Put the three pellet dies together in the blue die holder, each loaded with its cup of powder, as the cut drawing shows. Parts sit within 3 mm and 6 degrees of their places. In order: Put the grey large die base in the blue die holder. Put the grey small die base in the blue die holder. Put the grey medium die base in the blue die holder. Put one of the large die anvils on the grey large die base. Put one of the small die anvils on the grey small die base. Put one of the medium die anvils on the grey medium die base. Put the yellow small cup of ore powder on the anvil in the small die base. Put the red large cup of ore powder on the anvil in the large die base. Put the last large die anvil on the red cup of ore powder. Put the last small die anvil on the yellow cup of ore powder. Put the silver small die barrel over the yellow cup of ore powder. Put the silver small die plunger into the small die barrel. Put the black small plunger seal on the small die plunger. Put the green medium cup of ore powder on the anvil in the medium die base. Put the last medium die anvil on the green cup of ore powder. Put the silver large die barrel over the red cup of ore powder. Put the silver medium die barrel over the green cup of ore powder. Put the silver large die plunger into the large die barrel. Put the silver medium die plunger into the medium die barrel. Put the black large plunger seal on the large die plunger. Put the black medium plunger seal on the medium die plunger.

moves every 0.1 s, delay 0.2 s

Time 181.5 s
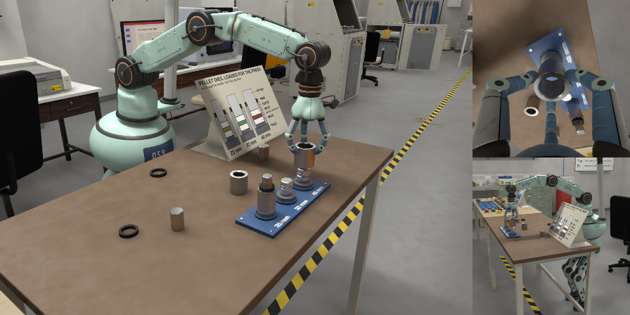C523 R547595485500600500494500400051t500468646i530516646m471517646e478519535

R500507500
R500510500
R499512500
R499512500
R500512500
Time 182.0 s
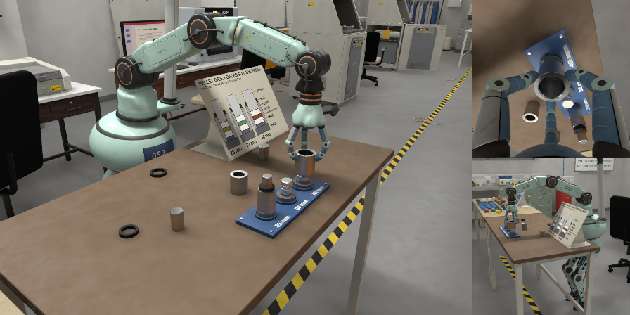C523 R548600485500600500494500400051t500468646i530516646m471517646e479522535

R500512500
R500510500
R499506500
R499504500t500512496i484491494m516491494
Rt500500501i500500501m500500501
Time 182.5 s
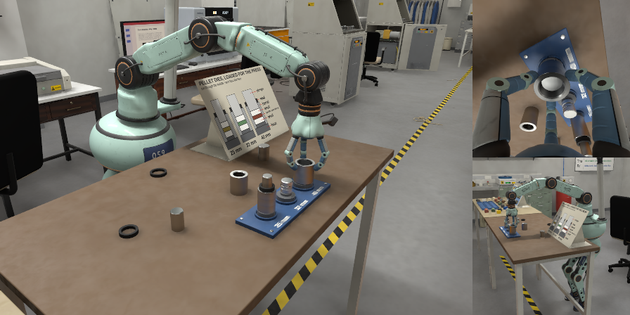C523 R548608485500600500494500400051t500468646i530516646m471517646e480524535

Rt500498500i502501500m498501500
Rt500496500i503502500m497502500
Rt500491500i506504500m493504500
Rt500491500i506505500m493504500
Rt500494500i504503500m495503500
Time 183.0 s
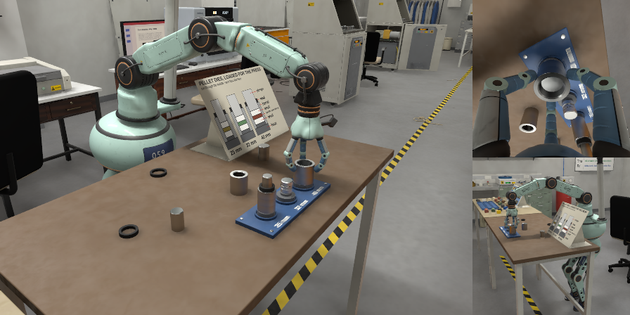C523 R547609485500600500494500400058t500464646i533518646m468518646e479524534

hold
hold
hold
R501492500
R500484500
R493478500
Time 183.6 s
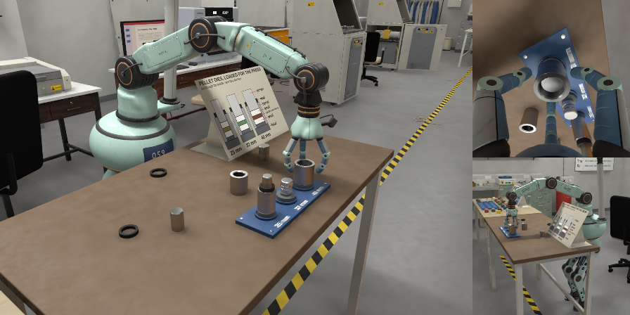C523 R547609485500600500494500400071t500456646i538521647m462522646e479524534

R484477499i499500500m501500500
R471484497t500504499i494497499m505497499
R458494496t500500501i499500500m500500501
R453502496t500500501m500500501
R453507495
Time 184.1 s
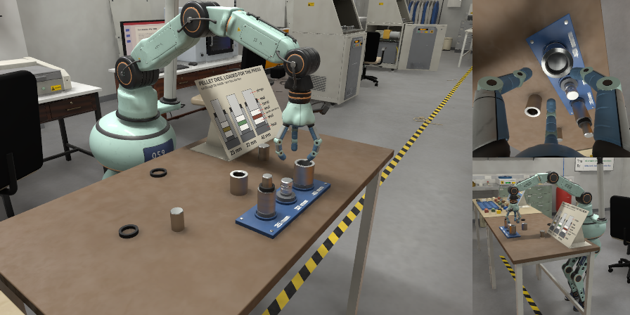C523 R538599485500600500494500400066t500458646i535520646m464520646e474514536

R454510495
R455511496
R458511496
R464510497
R473509497
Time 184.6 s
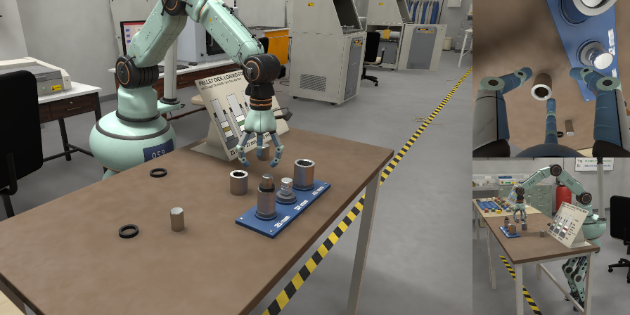C523 R512604482500600500494500400069t500457647i537521646m463521647e461499536

R481508498
R490505499
hold
hold
hold
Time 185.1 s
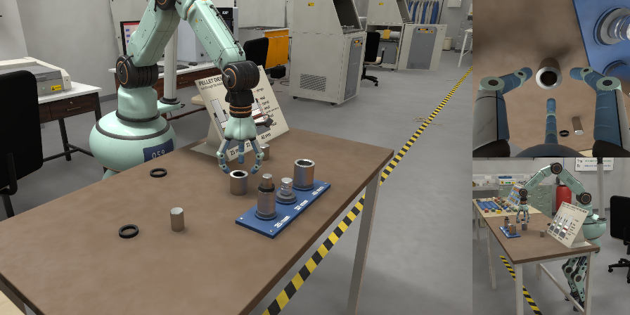C523 R501608481500600500494500400069t500457647i537521646m463521647e455495535

R499510502
R497519504
R498518503
R499512501
R500508500
R500505500
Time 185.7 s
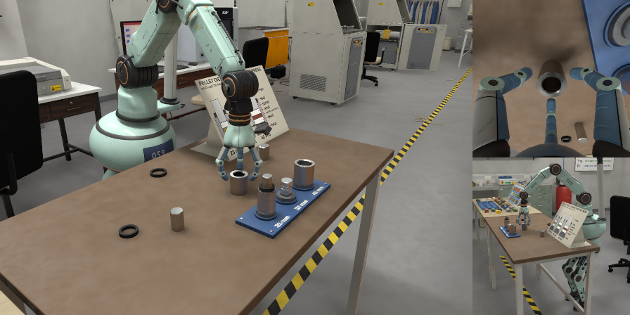C523 R501614482500600500494500400069t500457647i537521646m463521647e457497534

R500502500
hold
Rt500505499i496498500m504498499
Rt500507498i493496499m508496498
Rt500504500i496498500m504498500
Rt500507499i492495498m509495498
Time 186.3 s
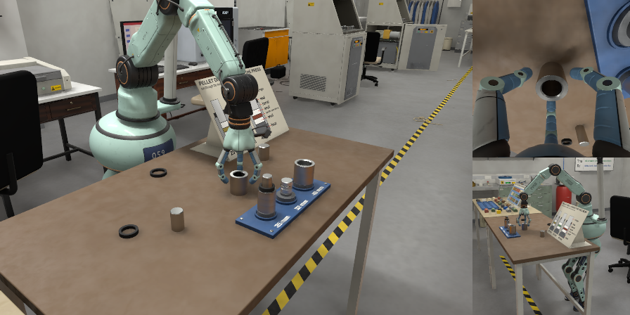C523 R501616482500600500494500400067t500458647i536521646m464521647e457498533

Rt500503501i497498501m502498501
Rt500504501i497498501m503498501
Rt500504501i501501501m498501501
Rt500505500i501501500
Rt500504498i494496498m507496498
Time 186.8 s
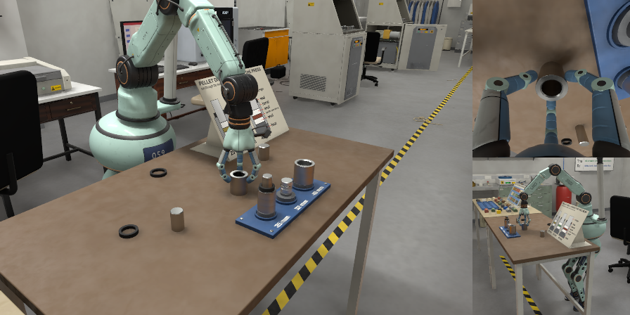C523 R500616482500600500494500400051t500466647i529517647m470517647e457498533

Rt500511496i483490494m518490494
Rt500518492i475485488m526485488
Rt500520492i474486488m527485487
Rt500519492i476487488m526486488
Ri476487489
Rt500518493m525487489
Ri477487489
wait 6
R500494501t500521491i472485486m529484485
R501489500t500522490i471484485m530483484
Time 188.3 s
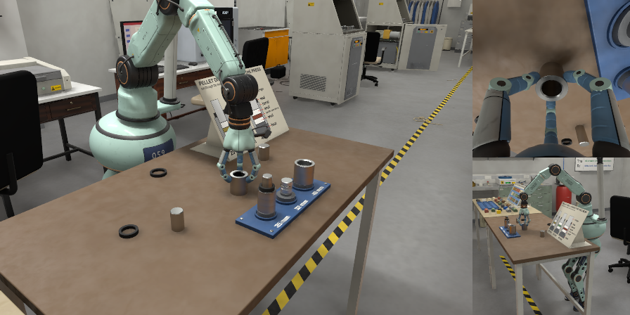C523 R501616482500600500494500400045t500471646i527515646m472515646e457498533

R506482496i471484484
R512476491
R521472485
R528470481
R531470478
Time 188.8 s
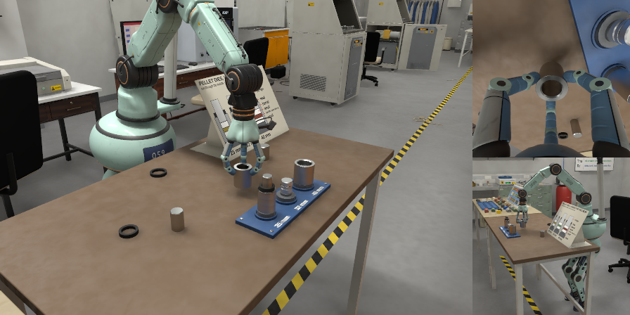C523 R504608480500600500494500400045t500471646i527515646m472515646e457497534

R531470477
R530478478
R528486480
R523494483
R517498487
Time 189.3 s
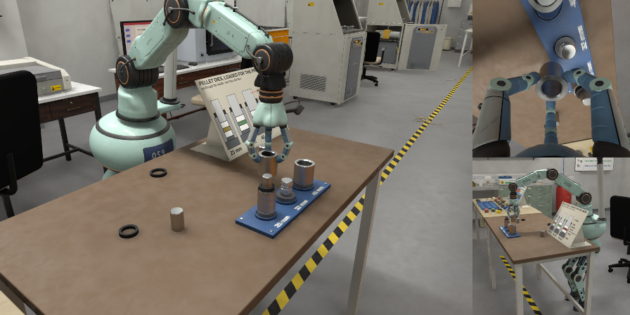C523 R521594468499600500494500400045t500471646i527515646m472515646e463507529

R509499493
R503499498
hold
hold
R509500505
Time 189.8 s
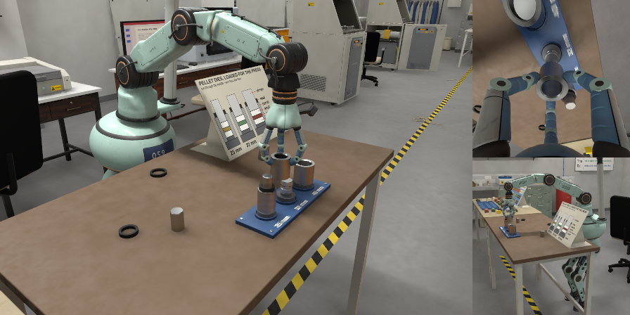C523 R527594463500600500494500400045t500471646i527515646m472515646e468518525

R517503509
R514506507
R505507503
R501506501
R500506500
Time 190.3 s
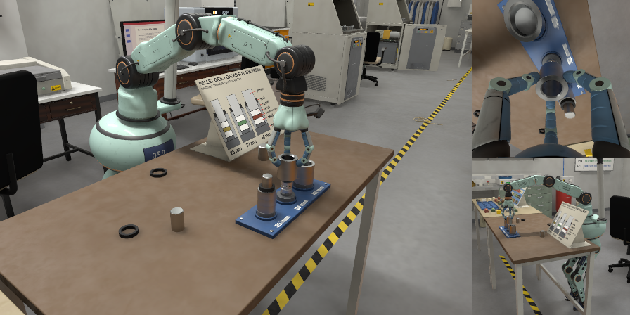C523 R532596466500600500494500400045t500471646i527515646m472515646e471522526

R500509500
R500511500
R499512501
R499512501
R500512500
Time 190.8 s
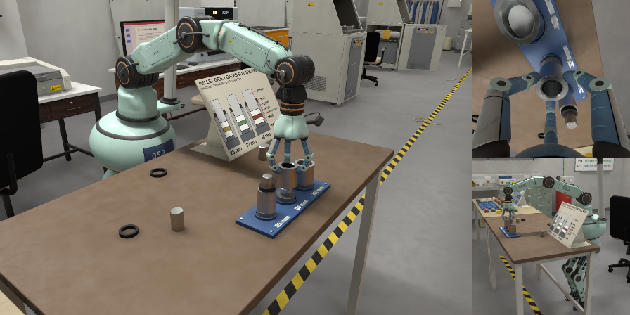C523 R532602465500600500494500400045t500471646i527515646m472515646e472524525

R500512500
R500508500
R500505500t500517494i477487489m524487489
R500502500t500506498i492495497m509495497
Rt500499500i501501500m499501500
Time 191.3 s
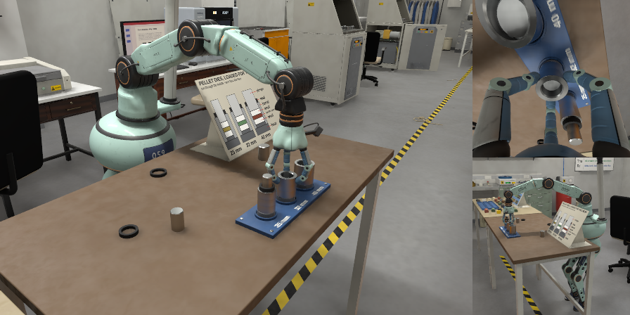C523 R533609466500600500494500400045t500471646i527515646m472515646e472526525

Rt500497500i502502500m497502500
Rt500496500i504502500m496502500
Rt500491500i507505500m494504500
hold
Rm497502500
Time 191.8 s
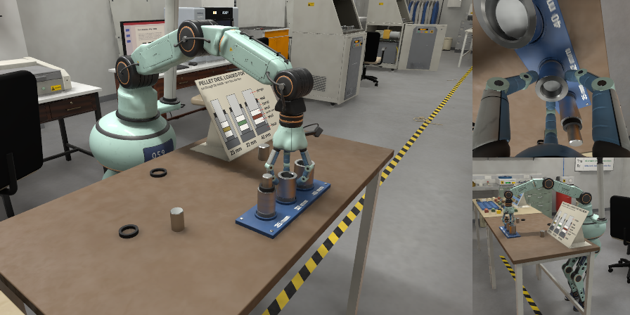C523 R533609466500600500494500400051t500468646i529516646m469517646e472526525

hold
Rm500501500
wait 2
R500491500
R500482502
R499477509
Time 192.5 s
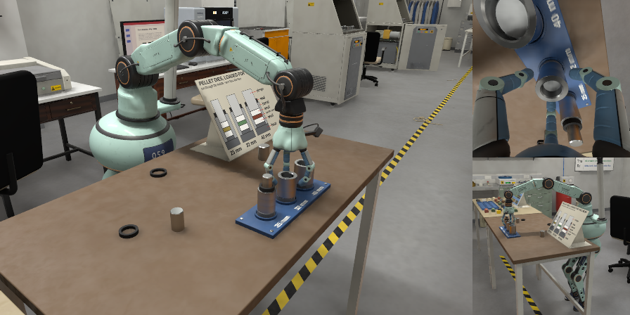C523 R532609466500600500494500400065t500460646i535520646m465520646e472526525

R497477520t500504500i496498500m503498500
R496484535
R494494547t500500501i500500501m501500500
R494499553t500504500i494496499m507496499
R493500554t500499500i500500501m501500500
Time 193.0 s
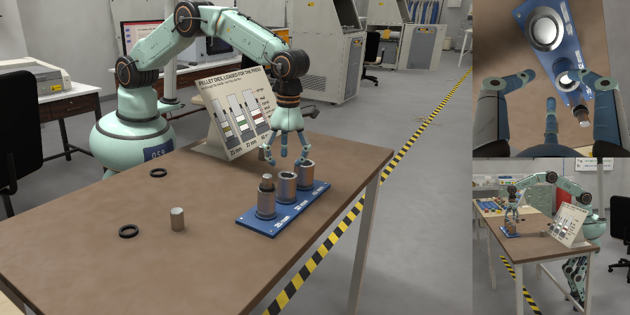C523 R531599477500600500494500400059t500463646i533519646m467519646e470513531

R493502554t500505499i494496499m506496499
R494505553t500499500i501501500m498501500
R494507553
R494508552
R494509552m499501501
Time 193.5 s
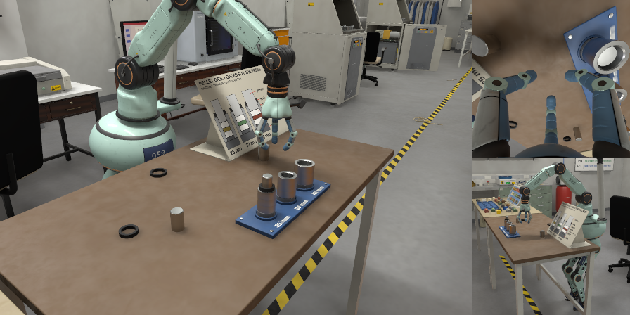C523 R528601507500600499494499400053t500465646i530517646m470517646e465496547

R494510551
R494511547
R495511540
R496510531
R497509522
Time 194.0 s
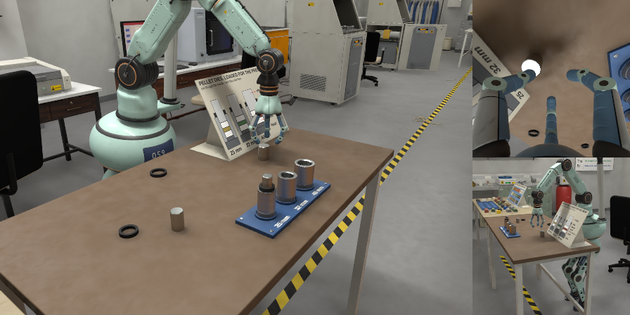C523 R525606534500600499494499400057t500463646i531518646m468519647e463488558

R498506511
hold
R500500500
hold
R500501500
R500508501
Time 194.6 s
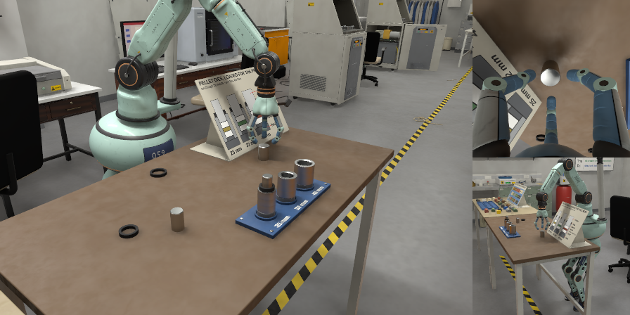C523 R524609542500600500494500400057t500463646i531518646m469518647e464487562

R499515502
R499516502
R500512501
R500508500
R500505500
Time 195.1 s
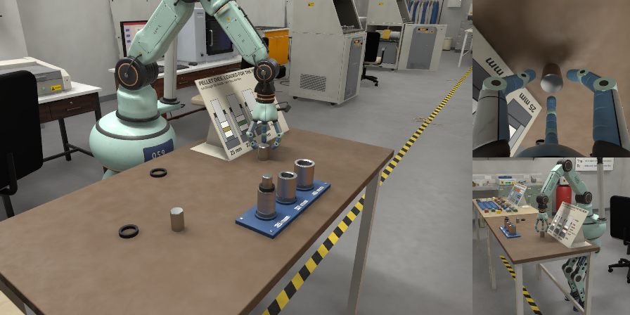C523 R523615543500600500495500400057t500463646i531518646m469518647e466490561

hold
hold
Rt500504501i497498501m504497500
hold
Rt500504500i496498500
Rt500505498i494496498m506496498
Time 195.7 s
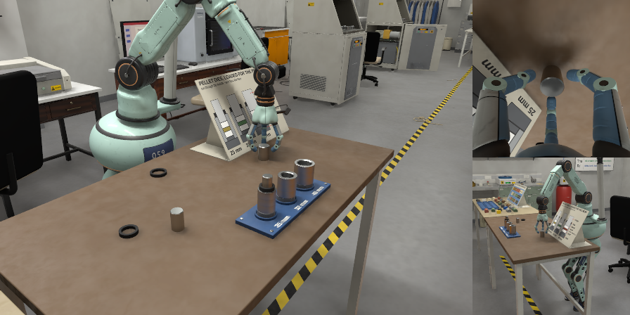C523 R523617543500600500495500400056t500464646i531518646m469518647e467491561

R500500499500500501500t500506500i496497500m504498500
Rt500510500i492495500m504498500
Rt500503501i497498501m503498501
Rt500505500i496498500m504498500
Rt500505498i494497498m506497498
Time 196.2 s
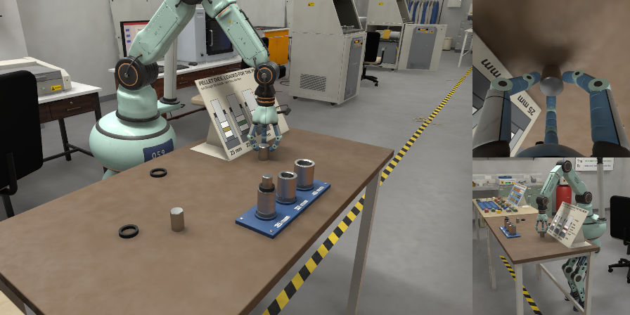C523 R524617543499600500495500400041t500472646i525514646m475514646e468491561

Rt500514494i484491492m515491492
Rt500515493i481489490m518490491
Rt500514494i483490491m516491492
Rt500513495i483491492
R500499500t500515494i481489491m518489491
R500494500t500516493i479488489m520488490
R501489499t500517492m520488489
